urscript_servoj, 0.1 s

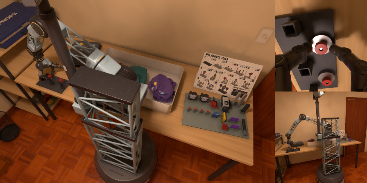R joints -82 60 -4 80 6 40 89, 199 773 49, 0 0 -100, 98 -22 0, 35, tips 0 -31 176, 30 124 157, 0 28 178, -30 121 160. Torso joints 579. Base. Camera -507 -310 1181, 57 22 -79, 36 -93 0
servoj([-1.4389, 1.0507, -0.0746, 1.3918, 0.1006, 0.7005, 1.5479])
rq_move(196)
set_thumb([0.000, -0.031, 0.176])
set_index([0.030, 0.124, 0.157])
set_middle([0.000, 0.028, 0.178])
set_ring([-0.030, 0.121, 0.160])
set_torso([0.579])
set_base([0.000, 0.000, 0.0000])

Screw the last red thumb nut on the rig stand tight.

servoj([-1.3771, 1.0499, 0.0227, 1.3917, -0.0298, 0.6986, 1.2068])
rq_move(195)
set_index([0.030, 0.124, 0.158])
set_ring([-0.030, 0.126, 0.156])
set_base([0.000, 0.000, 0.0001])
